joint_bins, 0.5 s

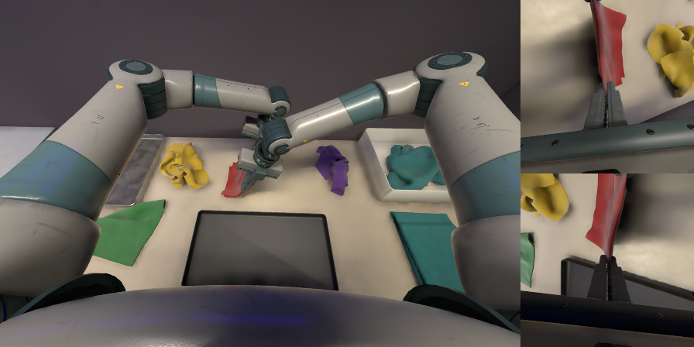R joints 91 18 -112 118 -106 49 -75, 460 65 110, 0 37 -93, 0 -93 -37, 4. L joints 87 9 -105 85 83 -95 -102, 604 64 106, -1 37 -93, 0 93 37, 4. Torso joints 763. Base. Camera 129 2 676, 56 2 -83, 3 -100 0

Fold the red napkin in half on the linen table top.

101 175 116 130 104 85 91 10 105 71 110 51 121 115 113 10 128 128 128 128
